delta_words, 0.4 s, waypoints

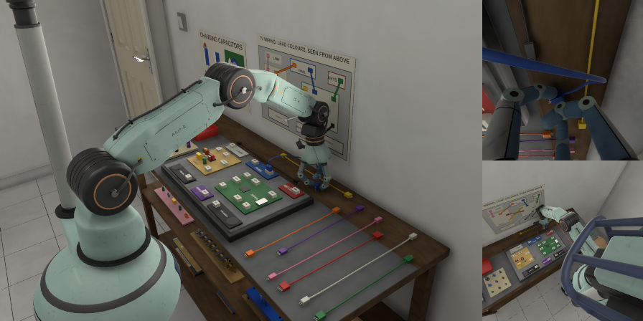R 198 742 1130, 6 100 -8, 100 -6 -1, 23, tips 0 -18 137, -17 -10 105, -18 11 147. Base. Camera 758, -4 49 87, 100 8 0

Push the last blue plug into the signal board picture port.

R down 1 tipaway 0 close 6t500507500i500500500m503498501 B500500500
